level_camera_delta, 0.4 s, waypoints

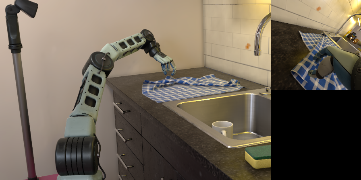R 155 375 1922, 16 98 13, 77 -4 -63, 33, tips 13 17 104, 20 62 105, 5 62 105, -8 34 55, -18 33 50. Camera 1328, -1 23 97, 100 6 0

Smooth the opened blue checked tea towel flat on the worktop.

R501525499495500504499t500500500i500498500m500499500r500500500l500500500
